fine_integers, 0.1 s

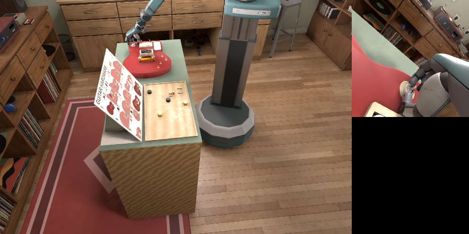R 176 -707 902, -5 -1 -100, 21 -98 0, 7, tips 18 30 106, 19 61 108, 7 43 72. Base. Camera 1562 -25 1728, -67 -19 -72, -25 97 -2
17561,-70688,90205,31167,3329,-790,694,1757,3041,10584,1856,6135,10755,664,4335,7242,0,0,0

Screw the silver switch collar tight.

17670,-70551,90187,31326,1417,572,0,1953,4571,9895,2124,4492,9871,664,4335,6942,3,0,3
